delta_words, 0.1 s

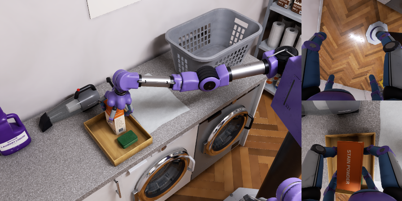R -226 1133 1041, -29 95 14, 94 31 -16, 86, tips 0 -53 178, 52 4 179, 3 52 178, -51 -3 178. L 370 1009 356, 0 100 0, -23 0 97, 195, tips 0 110 179, 110 0 179, 0 -110 179, -110 0 179. Camera 1266, -2 71 70, 100 3 0

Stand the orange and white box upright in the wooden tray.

R right 0 tipaway 0 open 15t500489500i512498500m498512500r488502500 L right 0
